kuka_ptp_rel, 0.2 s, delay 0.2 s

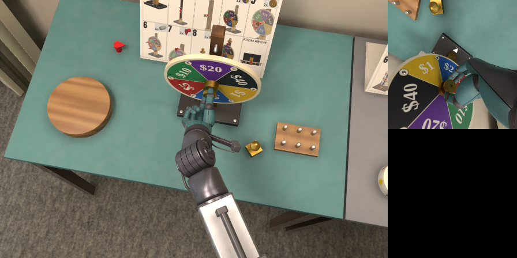R joints -17 89 113 147 44 52, 810 115 231, 96 -29 0, 4 13 -99, 30, tips 14 25 122, 24 70 123, 6 70 123, -8 28 66, -16 31 56. Torso joints 703. Base. Camera 422 194 1131, 32 -3 -95, -11 -99 0

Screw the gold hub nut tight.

PTP_REL {A1 -3.09, A2 -1.61, A3 24.9, A4 -14.33, A5 10.86, A6 -7.84}
GRIP(43.3)
SET_index({index_x 0.0, index_y 1.2, index_z 0.0})
SET_middle({middle_x 0.0, middle_y 2.4, middle_z 0.2})
SET_ring({ring_x 0.4, ring_y 0.5, ring_z 2.9})
SET_little({little_x -0.3, little_y 0.0, little_z 5.7})
